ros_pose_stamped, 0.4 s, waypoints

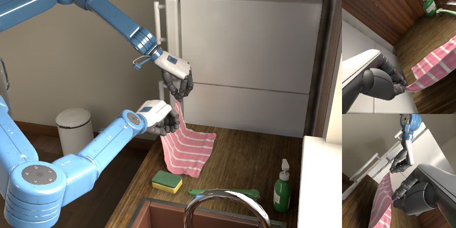R 640 -296 173, 50 18 -85, 62 61 49, 0, tips 18 59 177, 31 73 179, 5 70 177, -18 70 173, -39 73 155. L 815 -102 172, 14 10 -99, -72 69 -4, 0, tips 19 -60 177, 32 -73 179, 5 -73 179, -18 -70 173, -39 -73 155. Camera 106 -1440 1001, 38 77 -52, 88 -47 -4
right_pose: {position: {x: 0.6395, y: -0.2957, z: 0.1732}, orientation: {x: 0.396, y: 0.876, z: 0.190, w: 0.198}}
right_gripper: {position: 0.0000}
right_thumb: {thumb_x: 0.0180, thumb_y: 0.0593, thumb_z: 0.1766}
right_index: {index_x: 0.0309, index_y: 0.0735, index_z: 0.1791}
right_middle: {middle_x: 0.0054, middle_y: 0.0704, middle_z: 0.1769}
right_ring: {ring_x: -0.0179, ring_y: 0.0702, ring_z: 0.1729}
right_little: {little_x: -0.0391, little_y: 0.0727, little_z: 0.1549}
left_pose: {position: {x: 0.8152, y: -0.1021, z: 0.1718}, orientation: {x: -0.394, y: 0.915, z: 0.016, w: 0.085}}
left_gripper: {position: 0.0000}
left_thumb: {thumb_x: 0.0188, thumb_y: -0.0603, thumb_z: 0.1766}
left_index: {index_x: 0.0315, index_y: -0.0728, index_z: 0.1789}
left_middle: {middle_x: 0.0053, middle_y: -0.0728, middle_z: 0.1786}
left_ring: {ring_x: -0.0176, ring_y: -0.0700, ring_z: 0.1728}
left_little: {little_x: -0.0392, little_y: -0.0728, little_z: 0.1548}

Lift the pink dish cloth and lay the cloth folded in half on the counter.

right_pose: {position: {x: 0.6944, y: -0.3641, z: 0.0629}, orientation: {x: 0.386, y: 0.900, z: 0.169, w: 0.114}}
right_thumb: {thumb_x: 0.0225, thumb_y: 0.0762, thumb_z: 0.1709}
right_index: {index_x: 0.0291, index_y: 0.0615, index_z: 0.1751}
right_middle: {middle_x: 0.0056, middle_y: 0.0688, middle_z: 0.1761}
right_little: {little_x: -0.0390, little_y: 0.0727, little_z: 0.1549}
left_pose: {position: {x: 0.8802, y: -0.1828, z: 0.0552}, orientation: {x: -0.384, y: 0.918, z: 0.093, w: 0.034}}
left_thumb: {thumb_x: 0.0227, thumb_y: -0.0769, thumb_z: 0.1709}
left_index: {index_x: 0.0294, index_y: -0.0613, index_z: 0.1750}
left_middle: {middle_x: 0.0059, middle_y: -0.0680, middle_z: 0.1763}
left_ring: {ring_x: -0.0176, ring_y: -0.0706, ring_z: 0.1728}
left_little: {little_x: -0.0390, little_y: -0.0732, little_z: 0.1546}
